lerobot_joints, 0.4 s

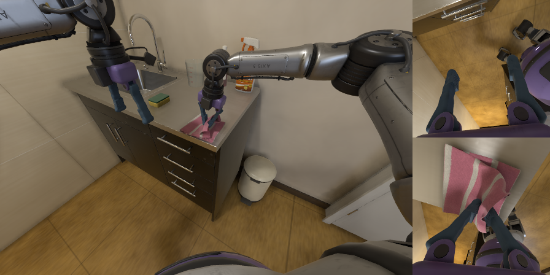R joints 108 31 -106 90 -76 76 101, 543 -135 952, 10 10 -99, -69 -71 -14, 2. L joints 113 23 -91 89 -69 98 21, 479 90 1069, 0 0 -100, -71 -70 0, 98. Torso joints 166. Camera 121 -21 1263, 72 -19 -67, -25 -97 0
{"right_j1.pos": 108.1, "right_j2.pos": 30.5, "right_j3.pos": -106.0, "right_j4.pos": 90.3, "right_j5.pos": -76.2, "right_j6.pos": 75.8, "right_j7.pos": 101.3, "right_grip.pos": 2, "left_j1.pos": 113.0, "left_j2.pos": 23.4, "left_j3.pos": -91.1, "left_j4.pos": 88.7, "left_j5.pos": -69.1, "left_j6.pos": 98.1, "left_j7.pos": 21.4, "left_grip.pos": 98, "t1.pos": 166.5}

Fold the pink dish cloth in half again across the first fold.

{"right_j1.pos": 108.1, "right_j2.pos": 30.6, "right_j3.pos": -106.0, "right_j4.pos": 90.3, "right_j5.pos": -76.2, "right_j6.pos": 75.8, "right_j7.pos": 101.4, "right_grip.pos": 0, "left_j1.pos": 113.0, "left_j2.pos": 23.4, "left_j3.pos": -91.1, "left_j4.pos": 88.7, "left_j5.pos": -69.1, "left_j6.pos": 98.1, "left_j7.pos": 21.4, "left_grip.pos": 98, "t1.pos": 166.4}
